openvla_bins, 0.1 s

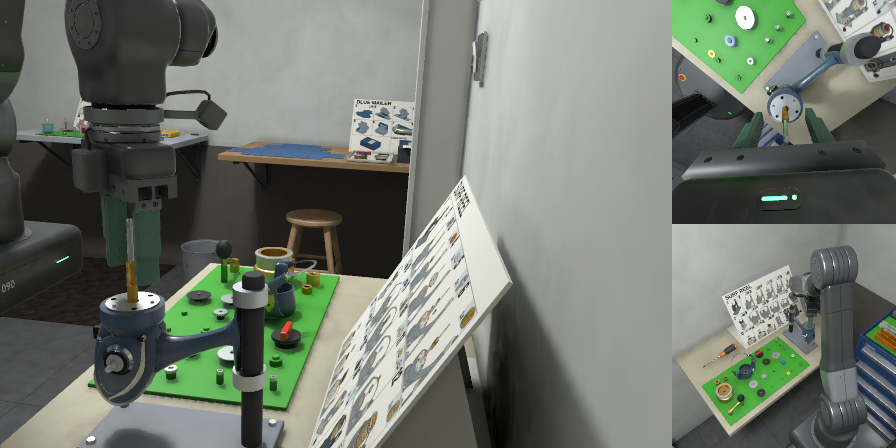R -203 38 560, -4 97 25, 67 21 -71, 60. Base. Camera 373, 5 -97 -25

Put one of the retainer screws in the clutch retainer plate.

133 116 133 128 136 130 85 128 128 128
